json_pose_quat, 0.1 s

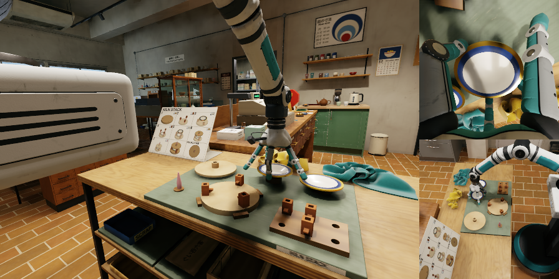R 702 -108 62, 0 0 -100, 100 0 0, 111, tips 0 -66 147, 96 -32 143, 37 50 146, -36 50 147, -99 -32 140. Base. Camera 40 -279 325, 81 54 -22, 55 -84 -4
{"arm": {"position": [0.702, -0.108, 0.062], "rotation": [0.000, -0.707, -0.707, 0.001], "gripper": 0.111, "thumb": [0.000, -0.066, 0.147], "index": [0.096, -0.032, 0.143], "middle": [0.037, 0.050, 0.146], "ring": [-0.036, 0.050, 0.147], "little": [-0.099, -0.032, 0.140]}, "base": [0.000, 0.000, 0.000]}

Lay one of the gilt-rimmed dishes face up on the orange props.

{"arm": {"position": [0.703, -0.108, 0.066], "gripper": 0.096, "thumb": [0.000, -0.051, 0.146], "index": [0.101, -0.033, 0.139], "middle": [0.029, 0.040, 0.146], "ring": [-0.028, 0.039, 0.146], "little": [-0.100, -0.033, 0.140]}}
